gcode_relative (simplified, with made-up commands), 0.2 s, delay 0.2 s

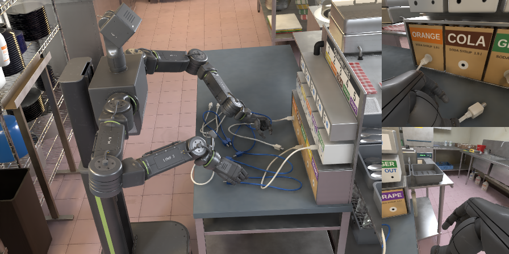R 469 -335 211, 37 44 -82, 77 -64 0, 18, tips 12 18 105, 13 60 105, 6 37 62, -8 34 55, -18 33 50. L 614 117 50, 39 -48 -79, -75 -66 3, 16, tips 12 -19 104, 13 -59 105, 5 -36 62, -8 -34 55, -18 -33 50. Base. Camera 411 -1484 1178, -6 83 -55, 100 2 -9

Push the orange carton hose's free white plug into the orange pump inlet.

T1 G91 G1 X0.0 Y0.0 Z0.0 A0.0 B0.0 C0.0 S17.4
T2 G91 G1 X0.5 Y-0.3 Z0.0 A0.0 B0.0 C0.0 S16.3
